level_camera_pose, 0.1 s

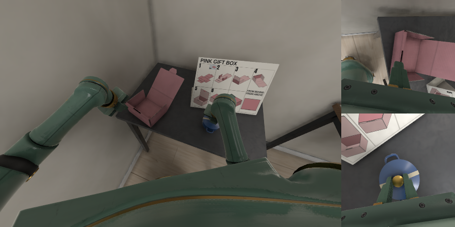R 231 519 322, 19 93 32, 86 0 -51, 24. L -222 438 338, 7 91 42, 64 -36 68, 0. Base. Camera 1461, 0 82 57, 100 0 0
R558630330519593532586500449024 L444609334507591542564464568000 B500500500

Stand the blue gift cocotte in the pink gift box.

R555627331518593533588500452001 L444609334507591542564464568001
